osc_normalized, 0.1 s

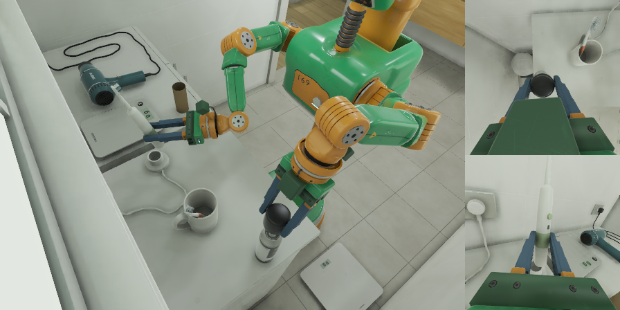R 573 -122 138, 84 -53 -13, -52 -85 8, 27. L 481 253 198, 32 2 -95, 6 -100 0, 47. Camera 674 368 681, -35 -47 -81, -82 57 3

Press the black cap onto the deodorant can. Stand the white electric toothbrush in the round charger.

[0.008, -0.003, -0.039, -0.003, -0.077, -0.007, 1.00, 0.001, 0.003, -0.005, 0.000, 0.000, 0.000, 0.07]
